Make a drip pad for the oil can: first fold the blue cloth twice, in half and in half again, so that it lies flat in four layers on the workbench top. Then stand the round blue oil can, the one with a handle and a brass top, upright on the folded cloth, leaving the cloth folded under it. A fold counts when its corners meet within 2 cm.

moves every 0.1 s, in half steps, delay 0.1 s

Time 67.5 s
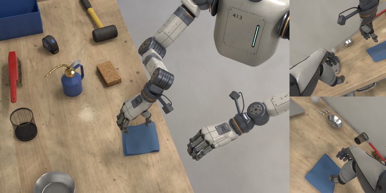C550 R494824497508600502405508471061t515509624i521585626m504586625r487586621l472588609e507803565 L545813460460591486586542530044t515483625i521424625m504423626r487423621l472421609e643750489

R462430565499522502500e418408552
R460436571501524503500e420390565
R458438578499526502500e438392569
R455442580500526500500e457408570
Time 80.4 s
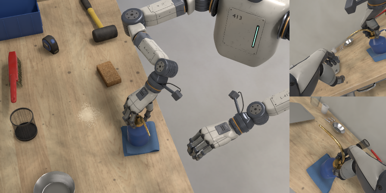C550 R499824497502600496412500452032t515531624i521576626m504579625r488571621l472575609e492779575 L545813460461591486586542531044t515483625i521424625m504423626r487423621l472421609e643749489

hold
R499502502t501515496i499490499m501494499
Rt500505499i500497500m500498500
R500502500t500499500i500501500m500501500r500501500l500501500
Rt500497500i500503500m500503500r500504500l500504500
Rt500496500i500505500m500505500r500506500l500506500
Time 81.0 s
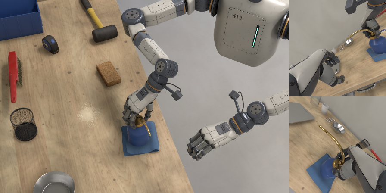C550 R499824497502600496412500452036t515528624i521578626m504581625r488572621l472576609e492779575 L545813460461591486586542531044t515483625i521424625m504423626r487423621l472421609e643749489

Rt500477500i500516499m500514500r500514501l500514499
Rt500474499i500511500m500509500r500513500l501508500
Rt500483500i500503500m500502500l501504500
Rt500496500m500496500
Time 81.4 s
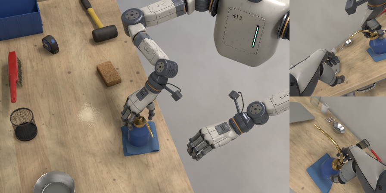C550 R499825497502600496412500452071t515504624i521590626m504591625r488587621l473588609e492780575 L545813460461591486586542531044t515483625i521424625m504423626r487423621l472421609e643749489

Rt500502500l500502500
hold
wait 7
R499498502
R499488504
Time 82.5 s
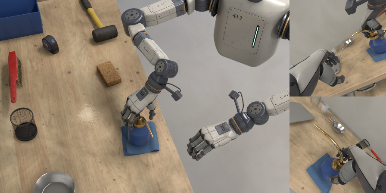C550 R499825497502600496412500452066t515506624i521587626m504588626r488587621l472589609e492779575 L545813460461591486586542531044t515483625i521424625m504423626r487423621l472421609e643749489

R497472508e495482507
R497450509e492470510
R496432511
R495418507
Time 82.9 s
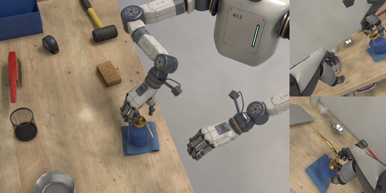C550 R498816499502600496412500452066t515506624i521587626m504588626r488587621l472589609e491774576 L545813460461591486586542531044t515483625i521424625m504423626r487423621l472422609e643750489

R497412503
R500414511
R501420526
R504432550
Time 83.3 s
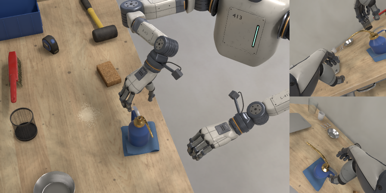C550 R498798501503600496412500452066t515506624i521587626m504588626r488587621l472589609e490767576 L545813460461591486586542531044t515483625i521424625m504423626r487423621l472421609e643749489

R506452568e486472552
R507468577e486472563
R508478575e489482562
R506488555e495488545
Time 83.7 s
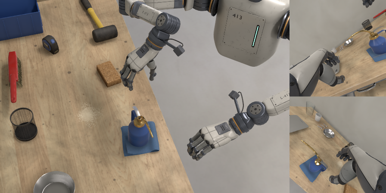C550 R499788513502600495413500452066t515506624i521587626m504588626r488587621l472589609e488763585 L545812460461591486586542531044t515483625i521424625m504423626r487423621l472421609e643749489

R504494535e498490531
R502498518
hold
hold
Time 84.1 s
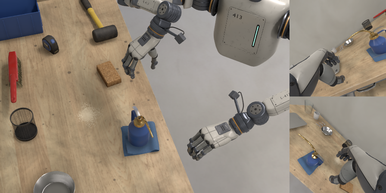C550 R500786522502600495412500452066t515506624i521587626m504588626r488587621l472589609e487761593 L545812460461591486586542531044t515483625i521424625m504423626r487423621l472421609e643749488

hold
hold
hold
hold
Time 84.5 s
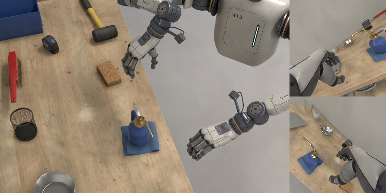C550 R500786522503600496413500452066t515506624i521587626m504588626r488587621l472589609e487761593 L545812460461591486586542531044t515483625i521424625m504423626r487423621l472421609e643749488

hold
hold
hold
hold
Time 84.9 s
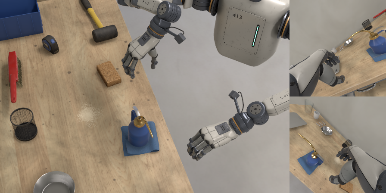C550 R500786522503600496413500452066t515506624i521587626m504588626r488587621l472589609e487761593 L545813460461591486586542531044t515483625i521424625m504423626r487423621l472421609e643749488

done
